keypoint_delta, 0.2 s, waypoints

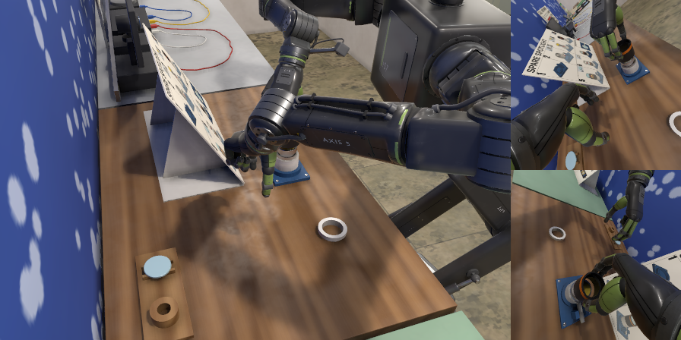R 70 534 830, 0 100 -1, -40 0 -92, 52, tips 15 11 124, 24 79 125, 6 78 125, -10 43 56, -22 42 51. L 1 514 628, 0 100 0, 40 0 -92, 66, tips 15 -6 124, 24 -87 126, 7 -88 125, -10 -40 66, -21 -39 59. Base. Camera 658, 0 62 78, 100 0 0

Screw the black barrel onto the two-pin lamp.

R499503498494500487506500514t501521497i499490499m500488498r500500500l500500500 L500500500502500496498500504t500500500i500500500m500500500r500499500l500500499 B500500500
